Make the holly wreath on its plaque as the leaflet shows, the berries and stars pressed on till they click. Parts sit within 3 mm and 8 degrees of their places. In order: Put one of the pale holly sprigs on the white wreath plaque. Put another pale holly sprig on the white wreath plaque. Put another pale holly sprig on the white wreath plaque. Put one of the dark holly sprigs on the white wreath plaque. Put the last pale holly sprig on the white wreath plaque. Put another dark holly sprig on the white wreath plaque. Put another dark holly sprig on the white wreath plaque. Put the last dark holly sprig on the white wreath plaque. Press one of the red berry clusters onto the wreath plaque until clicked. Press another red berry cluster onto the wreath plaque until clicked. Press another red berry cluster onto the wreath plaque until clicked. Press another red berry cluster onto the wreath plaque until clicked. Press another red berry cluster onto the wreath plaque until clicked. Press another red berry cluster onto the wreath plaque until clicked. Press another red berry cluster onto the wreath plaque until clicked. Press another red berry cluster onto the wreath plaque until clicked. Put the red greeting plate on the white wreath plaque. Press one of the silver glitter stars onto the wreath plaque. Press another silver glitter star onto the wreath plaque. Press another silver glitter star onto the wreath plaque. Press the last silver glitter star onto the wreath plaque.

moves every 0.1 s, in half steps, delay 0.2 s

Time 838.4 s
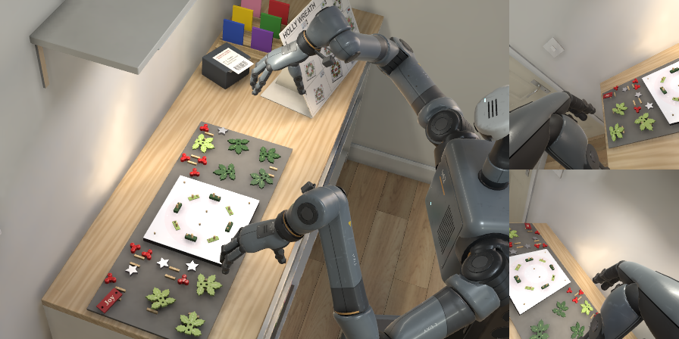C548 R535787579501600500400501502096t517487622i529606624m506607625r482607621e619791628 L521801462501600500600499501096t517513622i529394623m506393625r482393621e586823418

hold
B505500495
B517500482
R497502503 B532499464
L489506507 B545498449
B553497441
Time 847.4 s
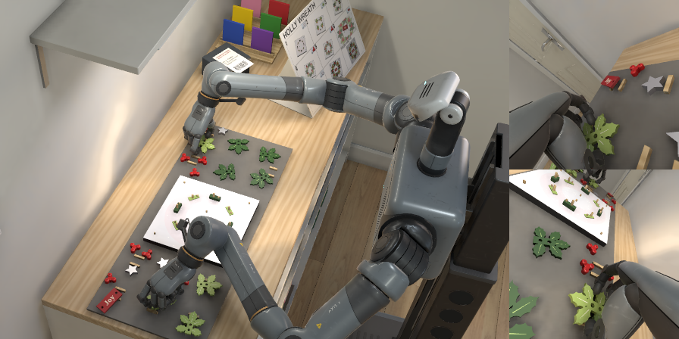C548 R489870609505599513442514420023t517519607i526573609m506544572r487540564e585823622 L470866473496599485576513564023t517481608i526427609m506456572r487459564e548836426

Rt501506499m500500497r500500497 L516456523502502499500
R500500500 L530446550t501493498m500500497r500500497
Rm500500497r500501497 L542454577504502500500e467478528
L554470598506502499500m500500497r500499497e445420515
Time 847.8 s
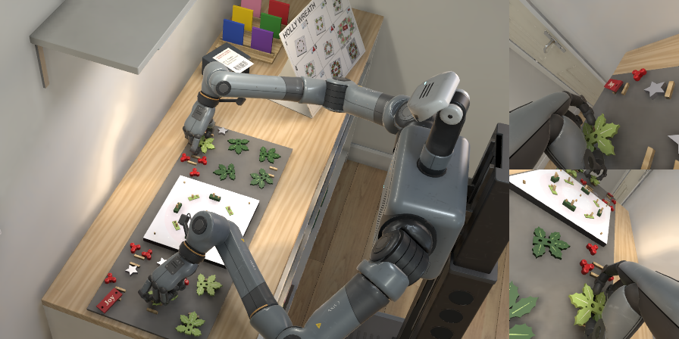C548 R489870609505599513442514420023t516519608i526572609m506544568r487540560e584823622 L473859476496599486577512563023t517481608i526427609m506456568r487459560e546835428

Rm500500497 L562484603507502496500e434386516
Rt502506498r500501499 L565494601506502495500e439396535
L565502606508502494500m500499498r500499499e450426559
L562504612509502495500e459452577
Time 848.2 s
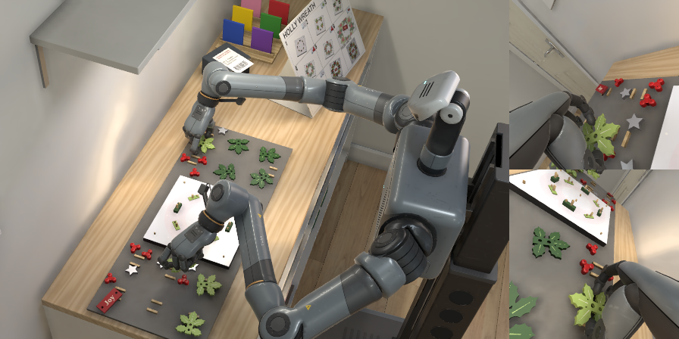C548 R489870609505599513442514420023t516519608i526572609m506544565r487541558e584822622 L483853494496599489578510562023t517481608i526427609m506456565r487458557e537821431

L556504610509502495500e467466584
L554502605507502496500e475474587
L557502603507502496500e480468589
L558502601507502496500e486454586
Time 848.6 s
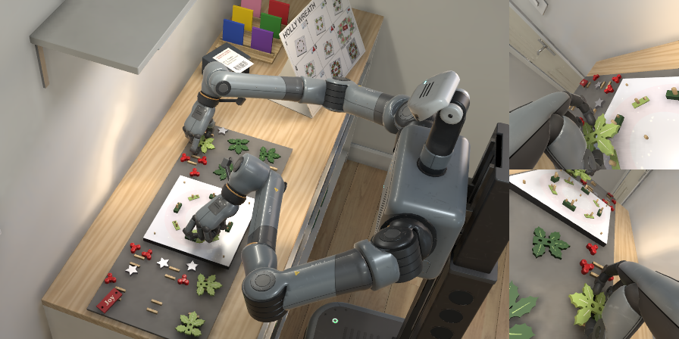C548 R489870609505599513442514420023t516519608i526573609m506544564r487542557e584823622 L496854518498600494579505561023t517481608i526427609m506455564r486458557e528809446

L549502583507502496500e492448576
L536506558505502497500e498458557
L519512528e500474531
L505514511e500486513
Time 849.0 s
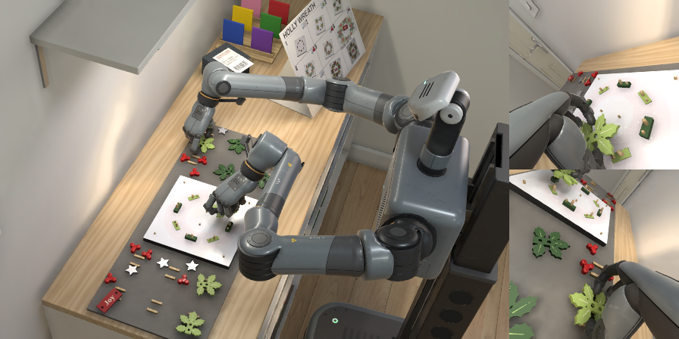C548 R489870609505599513442513420023t517519608i526573609m506544564r487542557e584822622 L509855540500600499580500560023t517481608i526427609m506455563r486458556e524798468

L501512502e500494500
hold
hold
hold
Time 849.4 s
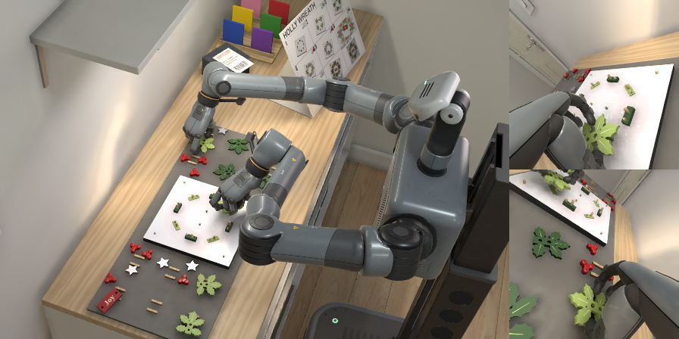C548 R489870609505599513442514420023t516519608i526573609m506544564r487542557e584823622 L511857543501600500580499560023t516481608i526427609m506455563r486458556e524796470

hold
L498502501502500499500e499488503
L497504504503500501500e498482505
Le497484504
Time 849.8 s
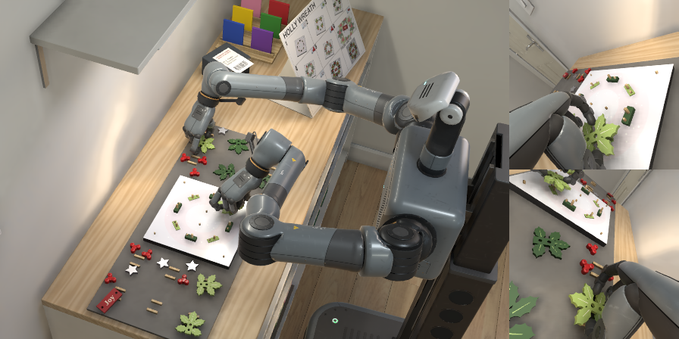C548 R489870609505599513442514420023t516519608i526573609m506544564r487542557e584823622 L511858543501600501580498560023t516481608i526427609m506455563r486458556e524795470

L499502503
L498506501
L500508500
L499506498
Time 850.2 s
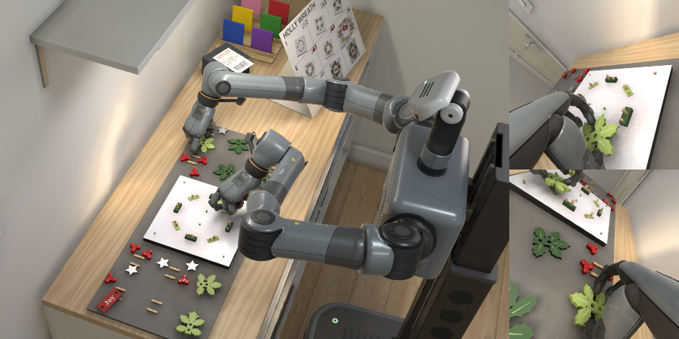C548 R489870609505599513442513420023t516519608i526573609m506544564r487542557e584822622 L510859544501600501580499560023t516481608i526427609m506455563r486458556e525794471

L497506499
L498508501
L500510500
L499512498
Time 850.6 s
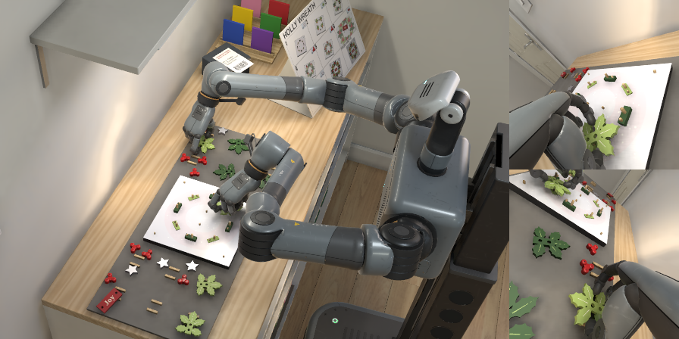C548 R489870609505599513442514420023t517519608i526573609m506544564r487542557e584822622 L510860543501600502580498560023t516481608i526427609m506455563r486458556e525794471

L500508500
L500508500t503493498
L500508500e500496504
hold
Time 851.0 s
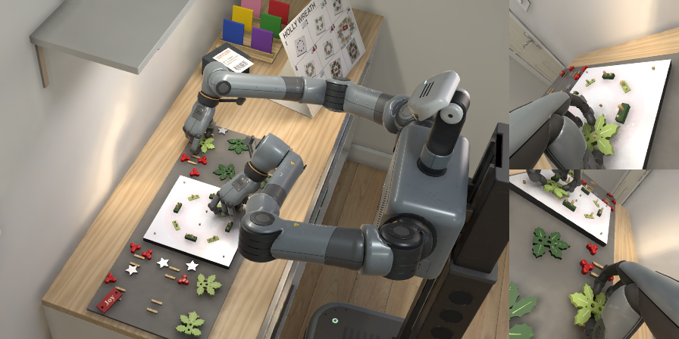C548 R489870609505599513442514420023t516519608i526573609m506544564r487542557e585822622 L510862544501600502580498560023t516481608i526427609m506455563r486458556e525795471

hold
hold
Lt501497499i499504499
L500496500t499500500i500501500
L502490499t500501500i500499500
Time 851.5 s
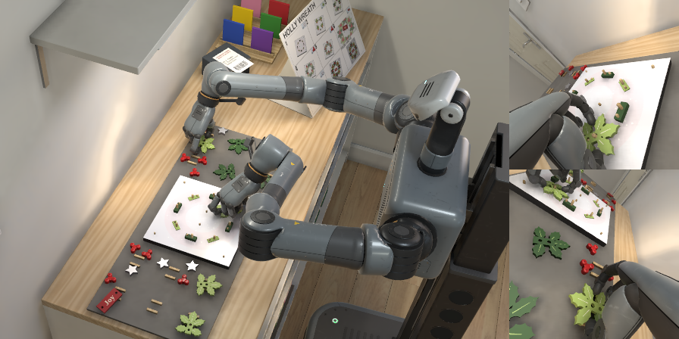C548 R489870609505599513442514420023t517519608i526573609m506544564r487542557e585822622 L510863544501600502580499560023t517481608i526427609m506455563r486458556e525795471

L502482499t500502500i500498500
L499466498t500503500i500497500
Rt503506499m500501499r500501499 L499452498t500504500i500495500m500500502r500501502e501464497
L499454498m500501506r500501505e503450501
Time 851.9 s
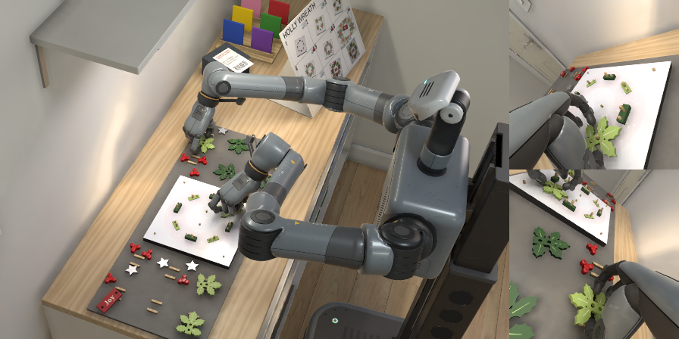C548 R489870609505599513442514420023t517519608i526573609m506544564r487542557e584822622 L510860543501600502580499560025t516482608i526426609m506455563r486458556e525794471

L500464500t501502500m500502507r500501505e503460496
L500480500500498500500m500501507r500501505
Lt501500500m500500506r500501505
L500498500500500500500r500501505
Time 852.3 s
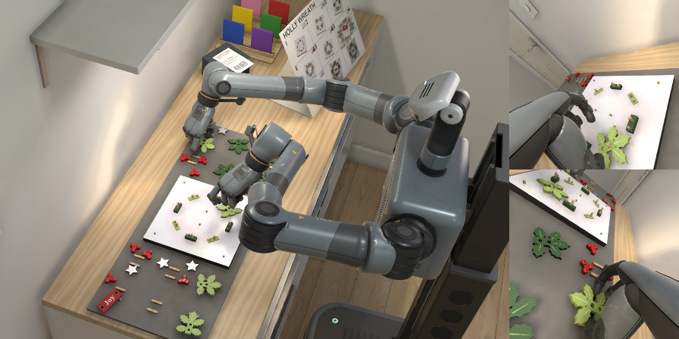C548 R489870609505599513442514420023t517519608i526573609m506545563r486543556e584823622 L510851543501600502580498560029t517485608i527422609m506457570r487459561e525786470

hold
hold
Lt500501503i500497505
Lt500508511i501489513
Lt499518515i501479515
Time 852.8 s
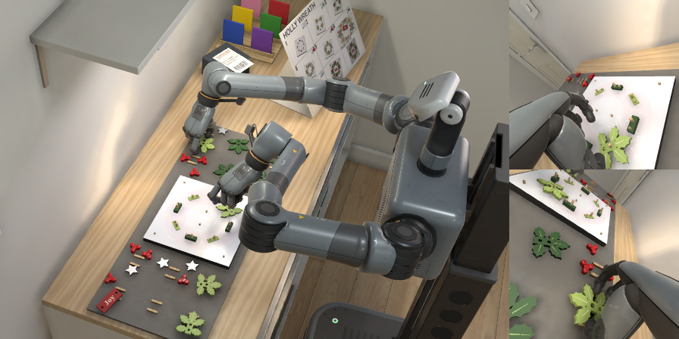C548 R489870609505599513442514420023t517519608i526573609m506545563r486543556e584823622 L510850543501600502580498560030t517486608i527421610m506456574r487460567e525785470

Lt500525511i502478509
hold
Li501494499
Lt500504499
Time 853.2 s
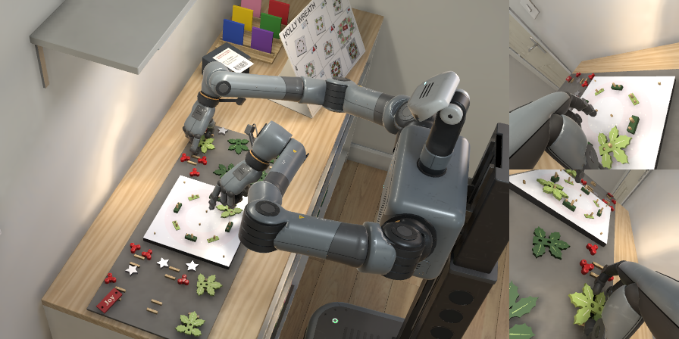C548 R489870609505599513442514420023t517519608i526573609m506545563r486543556e584823622 L510850543501600502580498560066t517509623i529396624m506456574r487460567e525785470

hold
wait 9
R500488500 L497500495500508500500t500489502i500504502
R502472495 L496502484500518500500t500484502i499510502
R497456472499506503500 L491500460500540500500t500483501i499511501
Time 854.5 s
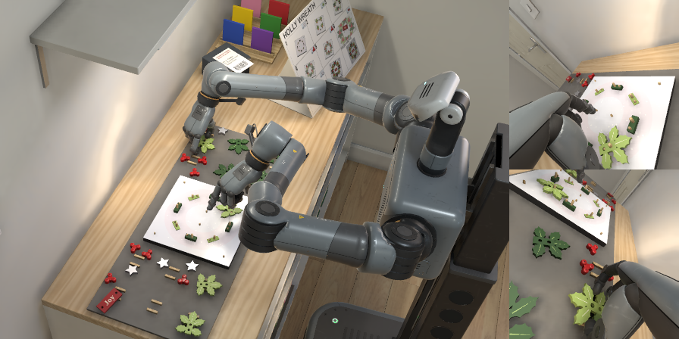C548 R489870609505599513442514420023t517519608i526573609m506545563r486543556e584823622 L510850543501600502580498560070t517512622i529395624m506456574r487460567e525785470

R493450443498514501500 L486498438500564500500t500488500i499512500
R488454410496522502500e496496497 L481500422500580500500t500490500i499510500e523476356
R481464384496528502500 L476502413500588500500i499511500e545476342
R478482379495530503500 L476502409500590500500t500493500i500501500e569482332
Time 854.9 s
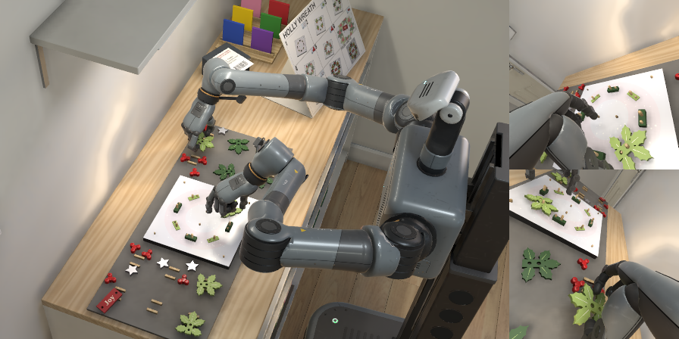C548 R487859598505599511434512426023t517519608i526573609m506545563r486543556e584821622 L506851531501600501598499519043t517493624i527410625m506456574r487460567e527782448

R478494379495530503500 L477502406499592498500t500492500i500502500m500500499r500500498e589486344
R478496383496532505500 L476502409499592498500t499500500i500502500m500500501r500500501e596482375
R481494388494530505500 L477500415502588499500t500502500r500500501e590472409
R483496405496526505500 L480500430502572499500i500504500m500500501r500500501
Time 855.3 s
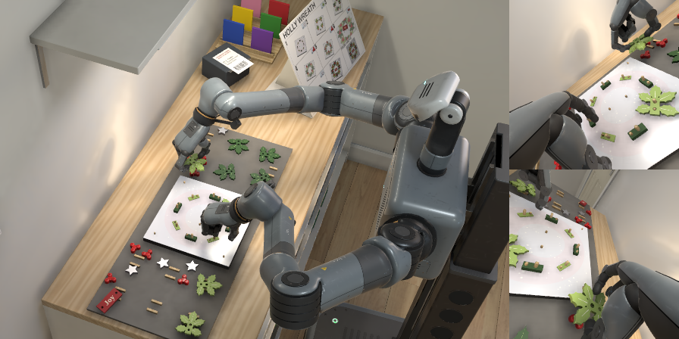C548 R483857574506600507420509440024t518519608i526573609m506545563r486543556e581823618 L501851514502600499592498460033t517485624i527414625m506456574r487460566e539779422

R486498424497520504500 L480500447502558499500t500500499i500501500
R489500434497516504500 L482504455500550500500t500494500i500505500m500500498r500500498
R489500434497518504500 L484506455500548500500t499500500i500501500m500499500r500500499
R489500429497520504500 L486514451498550501500t500502500r500500501
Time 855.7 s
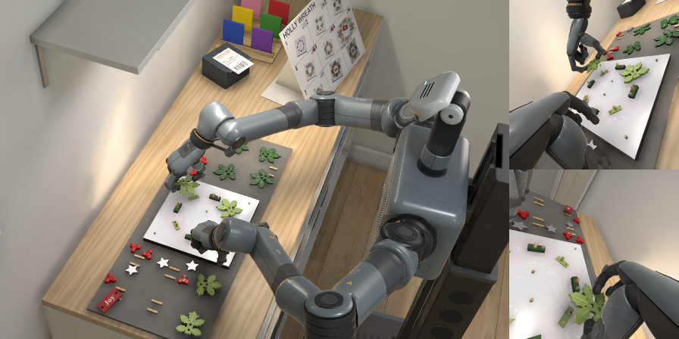C548 R479856554504600504411505456024t518519608i526573609m506545563r486543556e575826610 L497852501501600499559498420033t517487623i527418625m506456575r487460567e554774409

R489502425497520504500 L489520452498550501500m500500501r500500501
R487506426497518504500 L492524454500546500500e495522496
R488508432497518504500 L495524469502536499500
R491510444499514503500 L499522480499522498500
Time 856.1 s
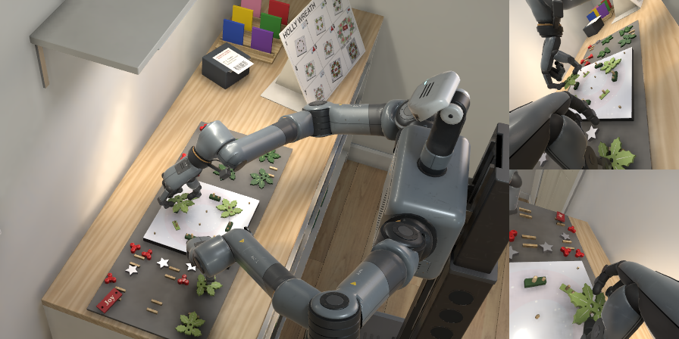C548 R475856536502600501404502471024t518519608i526573609m506545563r486543556e569829598 L494856490499600498523499403034t517488623i527419625m506456575r487460567e555774407

R497516468499508503500 L499512494
R500518491
Rt500507498 L501500502500500500500
hold
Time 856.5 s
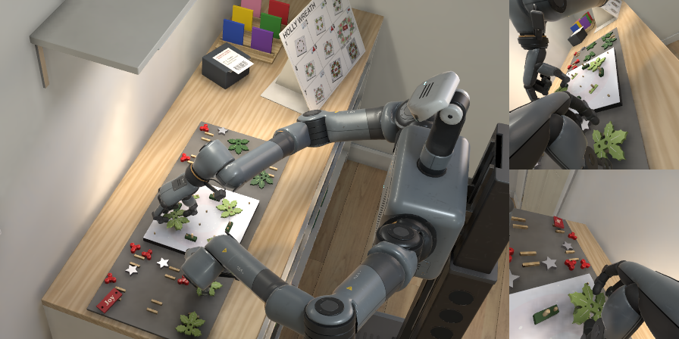C548 R474859528500600500403500478024t518519608i526573609m506545563r486543556e567830593 L494859487500600498514498401034t517488623i527419625m506456575r487460567e554776407

hold
hold
hold
hold
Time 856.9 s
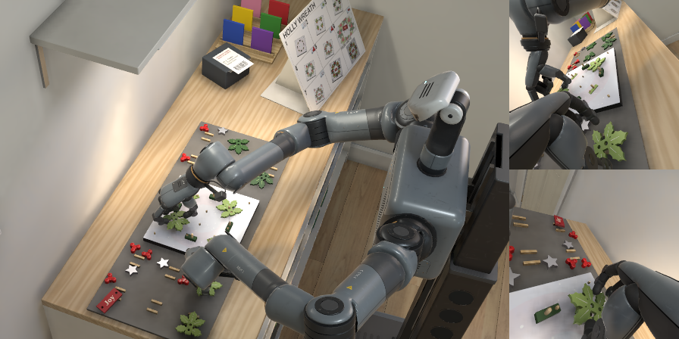C548 R474860528500600500403500478024t517519608i526573609m506545563r486543556e567830593 L494859487500600499513499401034t517488623i527419625m506456575r487460567e554776407

R503506501500498500500 L501504497
R503508501500496500500 L500510496
R503508501 L500512496
R500506500 L501512497
R500506500 L502512499
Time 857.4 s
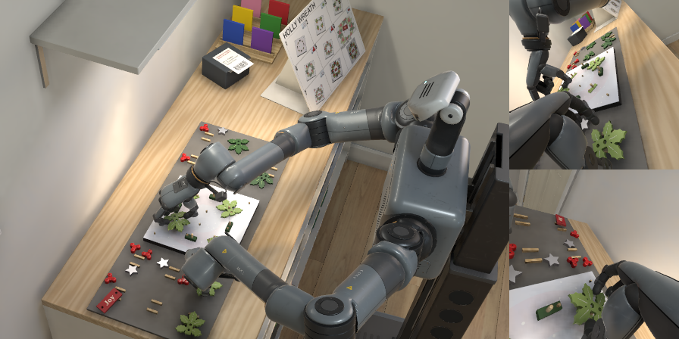C548 R474861529500600500403500476024t517519608i526573609m506545563r486543556e568831593 L494860487500600499514499401034t517488623i527419625m506456575r487460567e554777407

R500504500 L502512499
R500506500 L502510499
R502508499 L500506500
R503510501 L500504500
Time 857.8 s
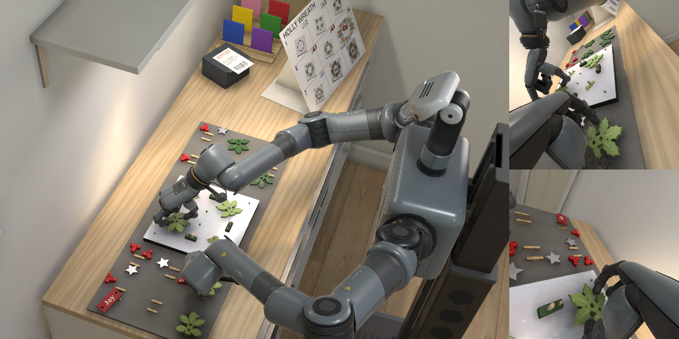C548 R474862529500600500403500476024t517519608i526573609m506545563r486543556e568831593 L494863486500600498514498401034t517488623i527419625m506456575r487460567e553778408

R501510502
R501510502 L501500502
R502510499
R502508499
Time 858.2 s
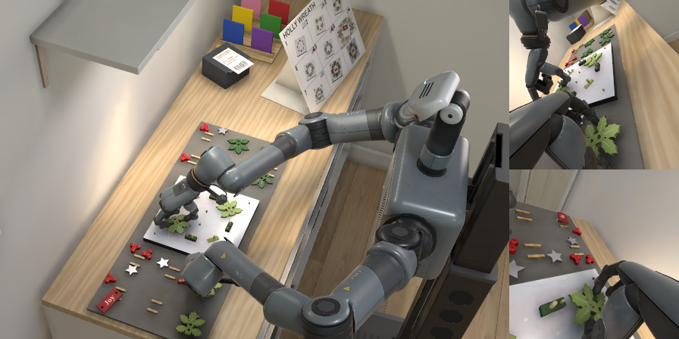C548 R474864529500600500403500476024t517519608i526573609m506545563r486543556e568832593 L494863486500600499514499401034t517488623i527419625m506456575r487460567e553778408

hold
hold
R501502502t501505499i500495498 Lt500496500i500503499
Rt500502500i500498500 Lt500494500i500505499
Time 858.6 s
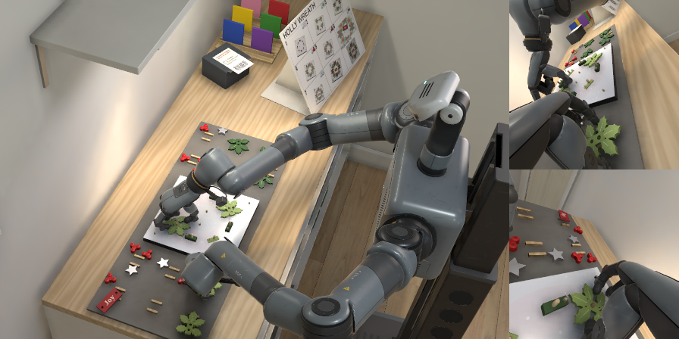C548 R474866528500600500403500476023t517519608i526573609m506545563r486543556e569833593 L494863486500600499514499401033t517488623i527420625m506456575r487460567e553778408

Rt500499500i500501500 Li500505500
Rt500498500i500501500 Lt500496500i500505500
Rt500497500i500502500 Lt500497500i500504500
Rt500497500i500503500 Lt500497500i500505500
Rt500497500i500504500 Lt500499500i500502500
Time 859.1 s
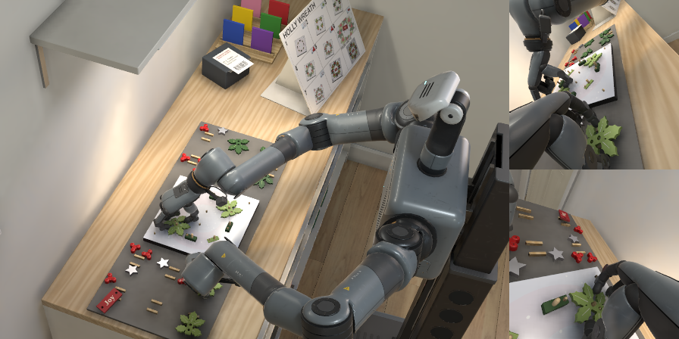C548 R474866529500600500403500476026t517517608i526574609m506545563r486543556e569833593 L494863486500600499514499401025t517483623i526425625m506456575r487460567e553778408

Lt501495499i500506499m500500498r500500498
Rm500499503r500499503 Lt501491499i499510498m500500497r500500497
Rm500500506r500499505 Lt501489499i499511498
Rm500500506r500499505 Lt501489499i499512498m500500497r500500497
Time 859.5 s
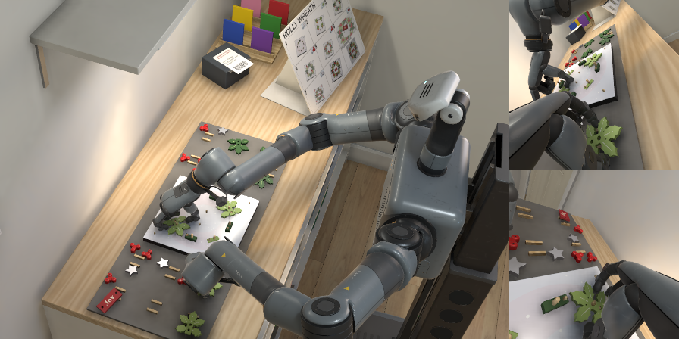C548 R474866529500600500403500476030t517515608i527578609m506545564r486543556e569833593 L494863487500600499513499401023t517481623i526427625m506456573r487460565e553778408

R501498497m500500506r500499505 L501500497i499512498m500500497r500500497
Rm500500505r500499505 Lt501489498i499513497m500500497
Rm500499505r500499505 Lm500500497r500500497
Lm500500497
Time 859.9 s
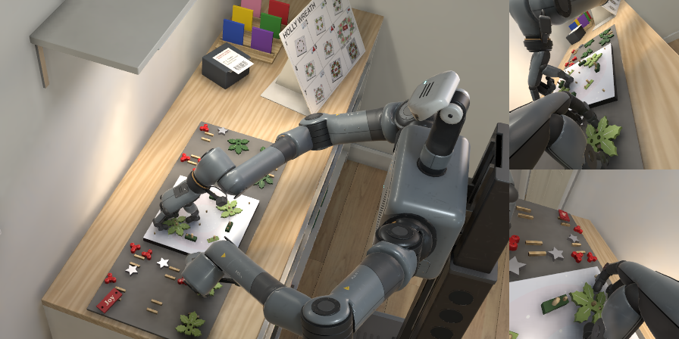C548 R475866529500600500403500476030t517515608i527578609m506544571r487541563e569833593 L494863487500600499513499401021t516479623i526427625m506456570r487460562e553778408

R500498500 L500498500
R500488500 L500488509500496500500m500500497r500499497
R501472506 L502476526500490500500
R513456525500502500500 L509464561498478501500
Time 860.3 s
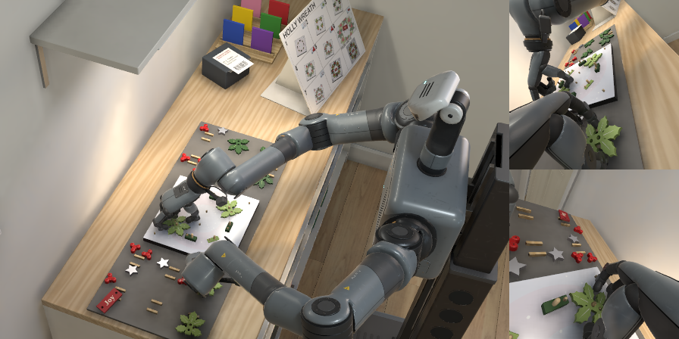C548 R474865529500600500403500476030t517515608i527578609m506544575r487541566e569833593 L494862487500600499515498401021t516479623i526428625m506456567r487460559e553778408

R526446552499506498500 L514458594498468501500t503489498m500499498r500499499
R538446575499510498500 L515466609501462502500e468482534
R543448588500512500500e536492567 L514480607501460502500e460502536
R549462596502514499500 L513492592503466501500e459524534
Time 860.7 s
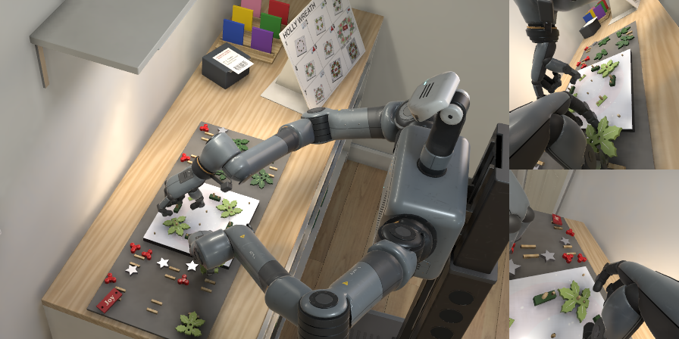C548 R479854538500600500402500480030t517515608i527578609m506544575r487541566e572831601 L496855504500600497536498407021t516479623i526428624m506455564r487458557e549774412

R553478603501516497500 L508500572503472501500
R557490608501516497500 L504504547503480501500
R559496611501516497500 L502508521
R558500614500516500500 L500508504501498502500
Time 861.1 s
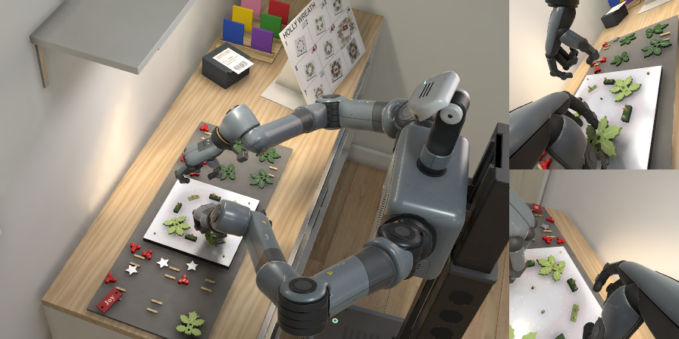C548 R490848560500600500400500491030t517515608i527578609m506544575r487541566e584832616 L498854520501600498555498416021t516479623i526428624m506455564r487458557e541779419

R557500617500516500500 L500504500
R556500613501516497500
R552502606501514497500
R538502579501510497500
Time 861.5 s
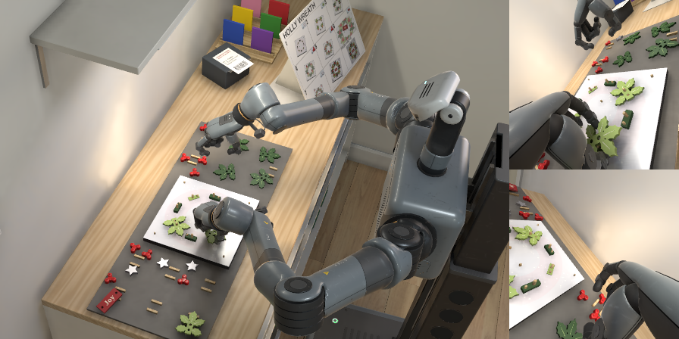C548 R501848582500600500400500502030t517515608i527578609m506544575r487541566e598832625 L498855520500600499556499417021t516479623i526428624m506455564r487458557e541780419

R522502543502506499500
R508500516502504499500
hold
R500500500
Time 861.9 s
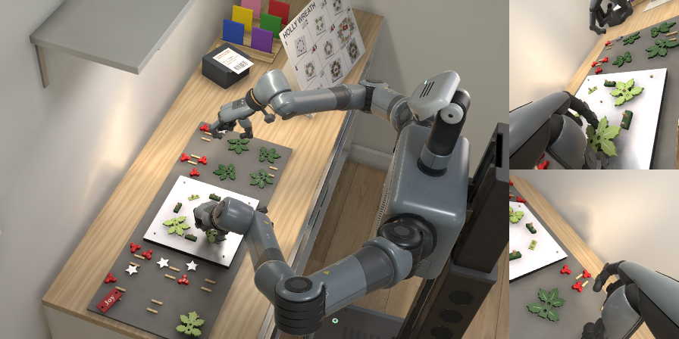C548 R508848596500600500400500509030t517515608i527578609m506544575r487541566e612831631 L498855521500600499555499417021t516479623i526428624m506455564r487458557e541780419

hold
hold
L501500497500496500500
L500502496500492500500
L501504497500492500500
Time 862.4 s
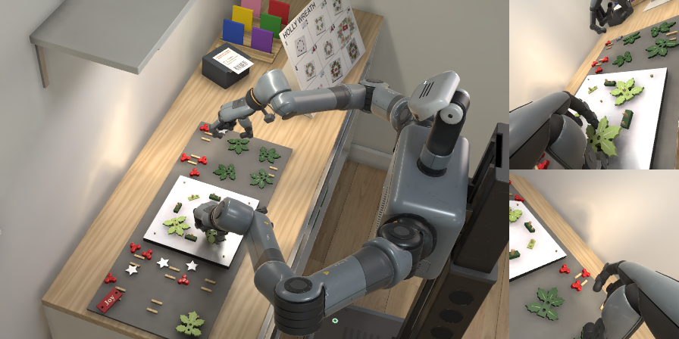C548 R508848597501600500400501509030t517515608i527578609m506544575r487541566e612831631 L498855520500600499556499417021t516479623i526428624m506455564r487458557e541780419

L502504499
L502506499
L500506500
L500508500
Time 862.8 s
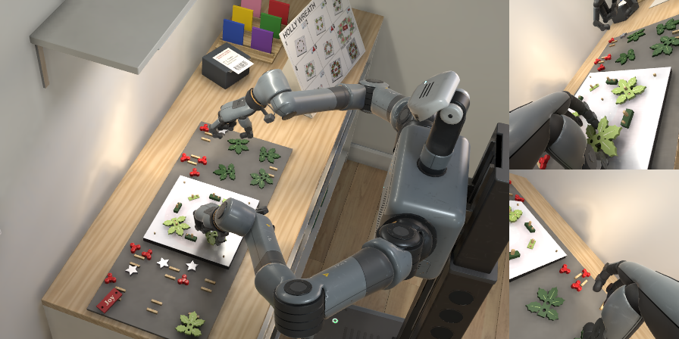C548 R508848596501600500400501509030t517515608i527578609m506544575r487541566e612831631 L498856520500600499559499420021t516479623i526428624m506455564r487458557e541781419

L502510499
L502510499
L500508500
L500506500t502491498i499510498r500499499
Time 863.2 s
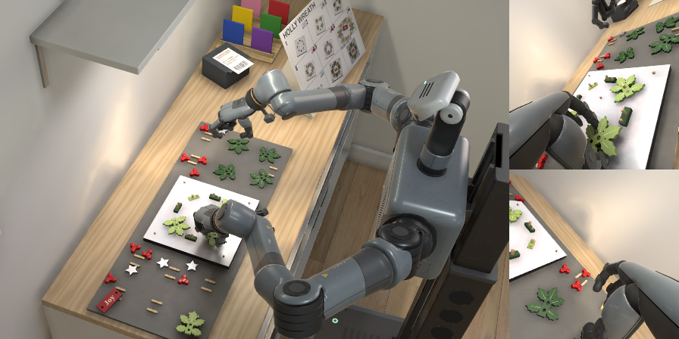C548 R508848596501600500400501509030t517515608i527578609m506544575r487541566e612831631 L498858520500600499559499420021t516479623i526428624m506455564r487458557e540782419

L502504499t502492499i499509499
hold
hold
hold
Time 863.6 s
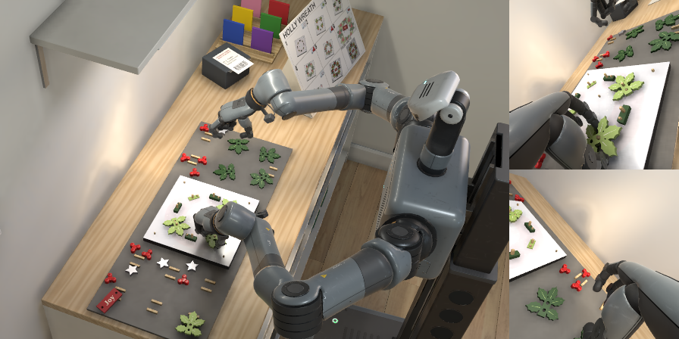C548 R508848597501600500400501509030t517515608i527578609m506544575r487541566e612831631 L498859520500600499559499419021t516480623i526428625m506455564r486457556e540783419

Lt501496499i500505499
Lt500501500i500500499
Li500499500
Lt500502500i500498500
Lt500503500i500498500
Lt500504500i500497500
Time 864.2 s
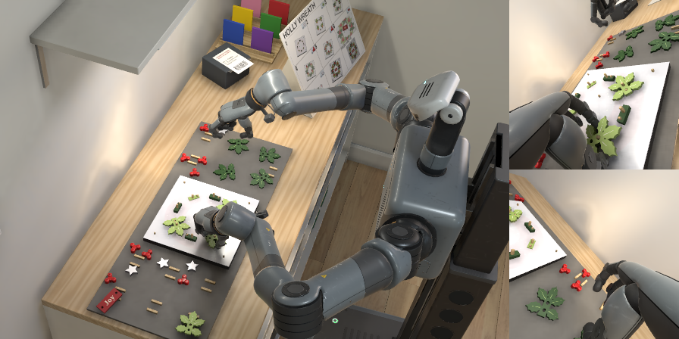C548 R508848597501600500400501509030t517515608i527578609m506544575r487541566e612831631 L498859520500600499559499419023t516481623i526426625m506455564r486457556e540783419

Lt501508500i501492500m500501504r500502504
Lt501508500i501492500m500502507r500501505
Lt501508500i501492500m500502507r500500507
Lt500502500i500494500m500500506r500501506
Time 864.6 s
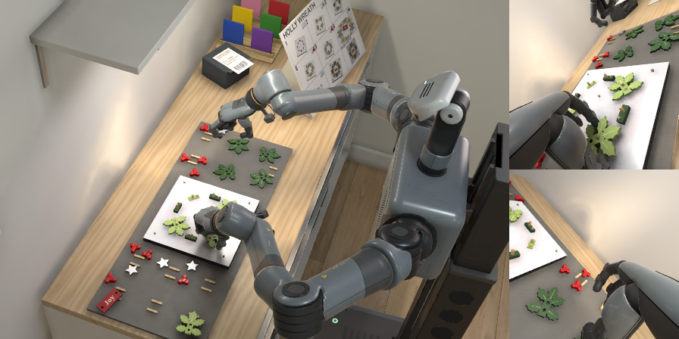C548 R508848596501600500400501509030t517515608i527578609m506544575r487541566e612831631 L498859520500600499559499419031t516486623i526422625m506456566r487458558e540783419

R501504502 L498494501t500499500m500499505r500501505
R503510501e508498503 L500482500500502500500r500502504
R509528518498504501500e523500506 L498464487500514500500i500502500
R520548544498508501500e546508506 L496446471500532500500i500504500r500500501
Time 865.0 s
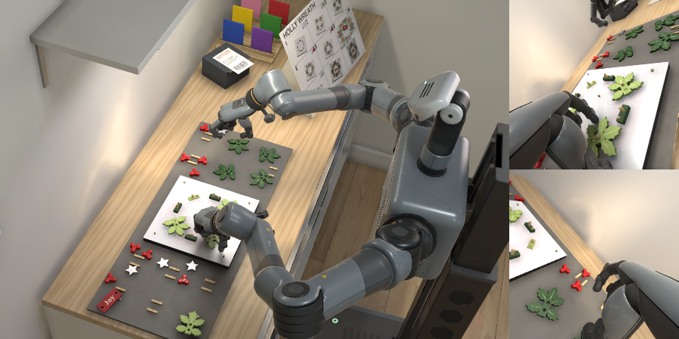C548 R508849597501600501400501509030t517515608i527578609m506544575r487541566e612831631 L498859520500600499559499419037t517490623i527415625m506456573r487459565e541782419

R525552553500510500500 L494446458499544498500
R520542544500510500500 L492460453497550499500
R514536536500508500500 L490474449498552501500
R510532529500506500500 L490482445499556498500
